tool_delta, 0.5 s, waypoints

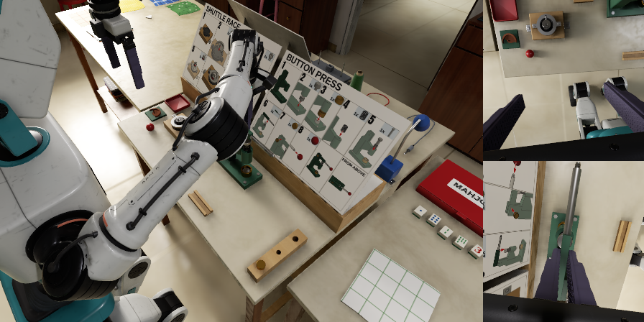R 6 613 670, 0 100 0, -79 0 -62, 12. L -325 490 761, 0 100 0, 67 0 -74, 128. Base. Camera 833, 0 75 66, 100 0 0

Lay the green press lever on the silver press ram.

R501501510500500500489 L500500500 B500500500
